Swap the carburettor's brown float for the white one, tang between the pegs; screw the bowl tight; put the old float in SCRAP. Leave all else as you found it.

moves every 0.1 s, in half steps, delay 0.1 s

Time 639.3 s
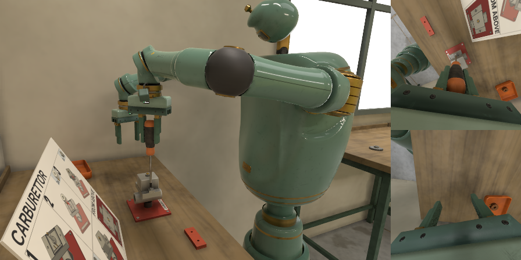C513 R437575499501600500430501428070e481504553 L470553428499600499401499510029e517500373

L502498500500390500500
L502498500500390500500
L502498500500390500500
L502498500500390500500
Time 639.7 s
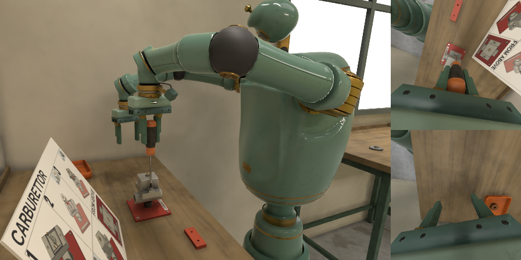C513 R437575499501600500430501428070e481504553 L470553428500600499427499432029e518492375

L502496500502390500500
L502496500502390500500
L504498500500390500500
L502498500500388500500
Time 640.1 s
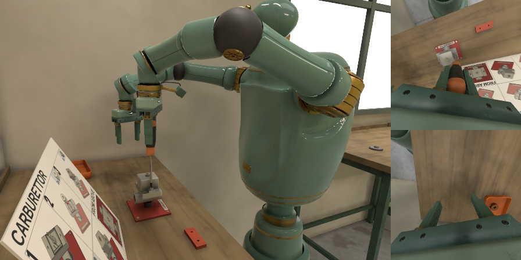C513 R437575499501600500430501428070e481504553 L471553428501600500503500400029e520483378

L502498502500388500500e504478514
L502500502500398500500e500492508
L502510500500438500500
L502514498500480500500
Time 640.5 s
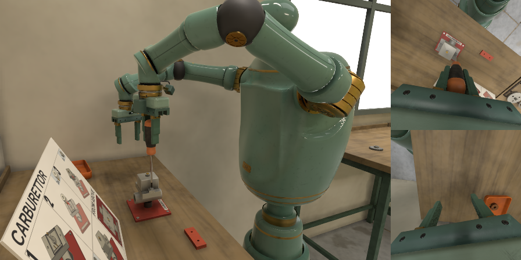C513 R437575499501600500430501428070e481504553 L471553429501600500576500435029e521478381

L502510500
hold
hold
hold
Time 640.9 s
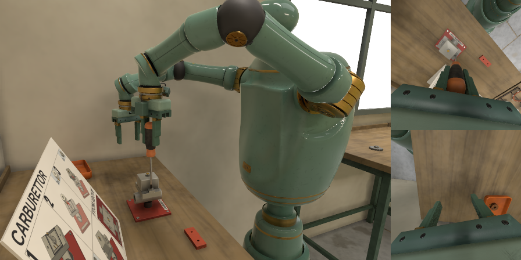C513 R437575499501600500430501428070e481504553 L471555429500600501582500443029e521478381

L502506498500548498500
L502506498500596498500
L502506498500610498500
L502506498500612500500
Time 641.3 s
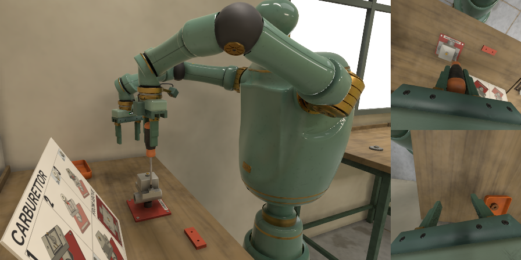C513 R437575499501600500430501428070e481504553 L471555429501600500548500412029e520482379

L502506498500614500500
L500506498498614500500
L500506498498614498500
L500506498500614498500
